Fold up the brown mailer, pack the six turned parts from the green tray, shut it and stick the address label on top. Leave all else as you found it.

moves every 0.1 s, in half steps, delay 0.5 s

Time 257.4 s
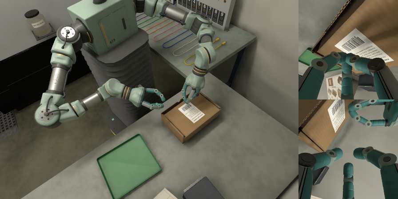C554 R497677366593532480529406482021t500481646i516509646m484510646e384649341 L530690377469588464589541521000t500502645i505494647m495494646e556647468

R475478478 L516434589
R475478480 L518436601
R475476478m499500500 L520438607
R475476478 L518438607
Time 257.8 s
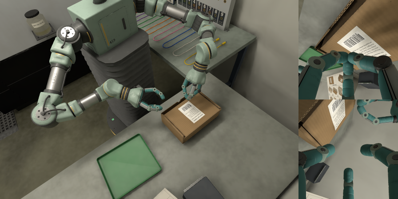C554 R495675363593532480529406482062t500460646i533519647m467520647e379646341 L532683381469588464589540521022t500522646i515491645m484491645e559642473

R475478478 L517440604
R475480480 L516444595
R481484485 L513454578
R486488489 L508468554
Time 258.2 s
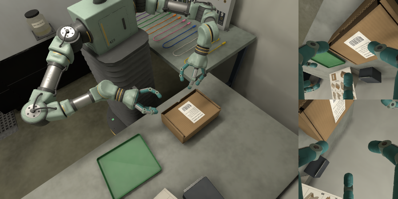C554 R491671360593532480529406482073t500455646i539523646m462523646e374642341 L534673395469588464589540522072t500544647i538478647m462478647e563637484

L504482528
R497496497 L502492512
hold
hold
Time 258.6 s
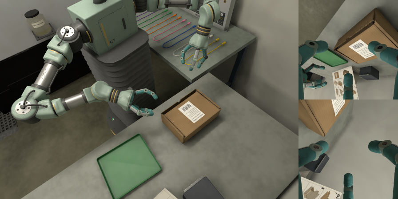C554 R486667355593532480529406482073t500455646i539523646m461522646e366637343 L538661416469588463589540521073t500545647i539477647m462478647e566630505

hold
hold
hold
hold
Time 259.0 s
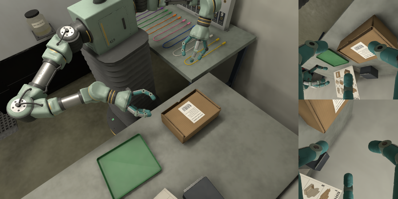C554 R485667354593532480529406482073t500455646i539523646m461522646e365636343 L539658421469588464589541521073t500545647i539477647m462478647e566629508

hold
hold
hold
hold
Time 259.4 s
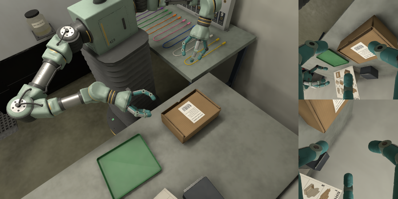C554 R485666354593532480529406482073t500455646i539523646m461522646e365636343 L539658421469588464589541521073t500545647i539477647m462478647e566629508

hold
hold
hold
hold
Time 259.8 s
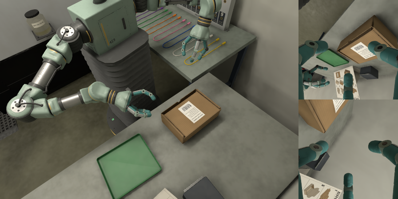C554 R485667354593532480529406482073t500455646i539523646m461522646e365636343 L539658421469588464589541521073t500545647i539477647m462478647e566629508

done
